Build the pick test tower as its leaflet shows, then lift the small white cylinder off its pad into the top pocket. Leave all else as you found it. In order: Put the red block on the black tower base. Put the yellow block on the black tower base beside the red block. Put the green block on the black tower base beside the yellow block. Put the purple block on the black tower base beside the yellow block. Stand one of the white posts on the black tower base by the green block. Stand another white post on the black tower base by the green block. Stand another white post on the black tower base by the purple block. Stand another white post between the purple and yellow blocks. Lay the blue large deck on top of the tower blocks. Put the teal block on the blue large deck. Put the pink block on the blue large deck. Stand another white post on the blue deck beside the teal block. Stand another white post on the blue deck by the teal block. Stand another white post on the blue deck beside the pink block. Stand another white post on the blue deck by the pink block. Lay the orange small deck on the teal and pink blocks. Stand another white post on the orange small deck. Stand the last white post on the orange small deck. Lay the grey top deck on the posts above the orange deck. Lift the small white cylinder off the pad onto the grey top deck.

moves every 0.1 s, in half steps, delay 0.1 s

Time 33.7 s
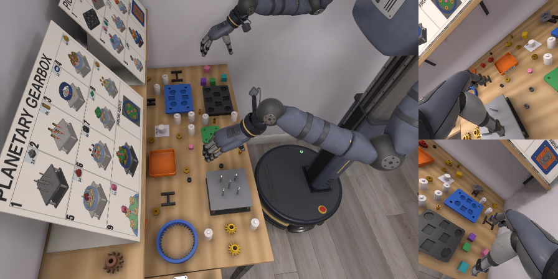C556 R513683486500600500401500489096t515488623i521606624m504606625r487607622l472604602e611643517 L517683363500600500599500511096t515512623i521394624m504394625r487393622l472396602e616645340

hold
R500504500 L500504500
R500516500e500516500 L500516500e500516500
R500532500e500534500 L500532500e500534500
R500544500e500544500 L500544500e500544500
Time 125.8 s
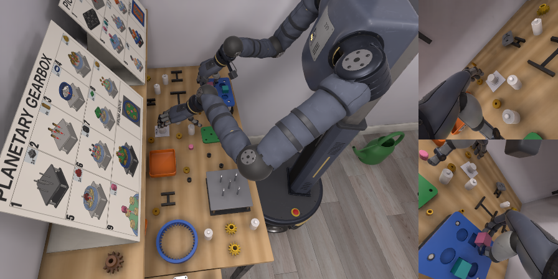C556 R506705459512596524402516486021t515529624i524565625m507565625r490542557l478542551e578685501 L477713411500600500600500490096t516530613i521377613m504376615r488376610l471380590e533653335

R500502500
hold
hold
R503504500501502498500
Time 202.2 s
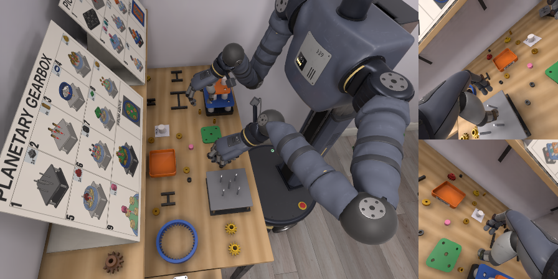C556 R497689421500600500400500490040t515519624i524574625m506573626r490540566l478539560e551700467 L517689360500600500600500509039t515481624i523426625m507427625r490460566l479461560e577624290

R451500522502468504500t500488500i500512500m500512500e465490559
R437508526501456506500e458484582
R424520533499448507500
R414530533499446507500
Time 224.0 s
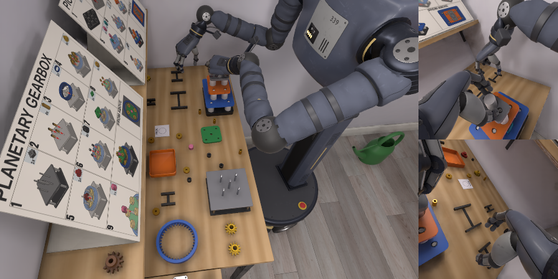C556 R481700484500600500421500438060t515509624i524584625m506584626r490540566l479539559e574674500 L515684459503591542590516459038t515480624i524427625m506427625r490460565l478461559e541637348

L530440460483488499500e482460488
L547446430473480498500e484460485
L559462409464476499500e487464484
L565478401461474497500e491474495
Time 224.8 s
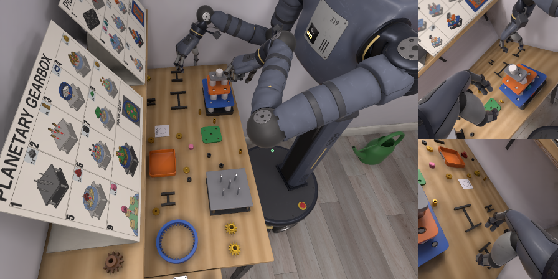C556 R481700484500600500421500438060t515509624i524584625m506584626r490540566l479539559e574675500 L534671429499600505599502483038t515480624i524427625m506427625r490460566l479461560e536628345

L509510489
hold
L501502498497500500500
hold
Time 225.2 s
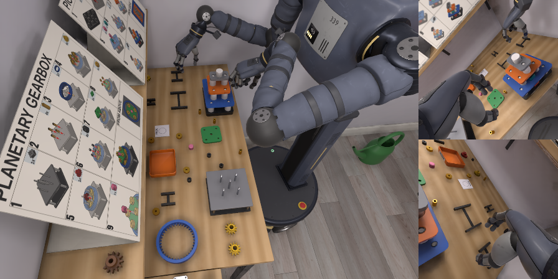C556 R481700484500600500421500438060t515509624i524584625m506584626r490540566l479539559e574675500 L536673427500600501599500485038t515480624i524427625m506427625r490460566l479461560e537628345

hold
hold
hold
hold
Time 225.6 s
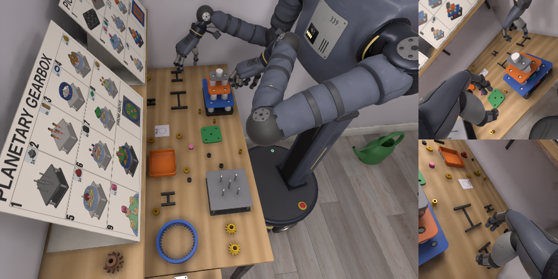C556 R481700484500600500421500438060t515509624i524584625m506584626r490540566l479539559e574675500 L536673427500600500599500485038t515480624i524427625m506427625r490460566l479461560e537628346

hold
hold
hold
hold
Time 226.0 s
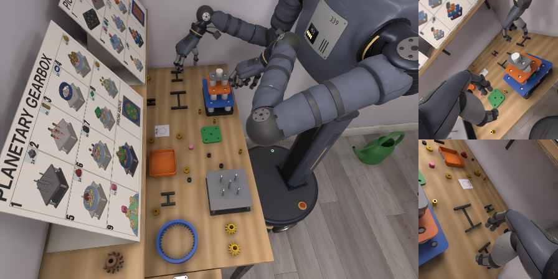C556 R481700484500600500421500438060t515509624i524584625m506584626r490540566l479539559e574675500 L536673427500600500599500485038t515480624i524427625m506427625r490460566l479461560e537628346

hold
hold
hold
hold
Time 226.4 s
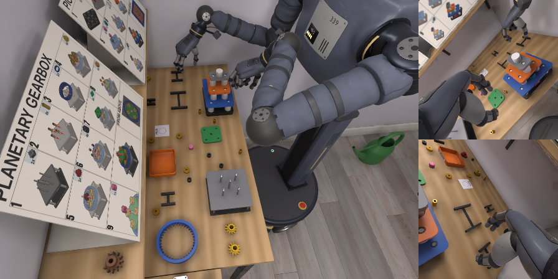C556 R481700484500600500421500438060t515509624i524584625m506584626r490540566l479539559e574675500 L536673427500600500599500485038t515480624i524427625m506427625r490460566l479461560e537628346

done
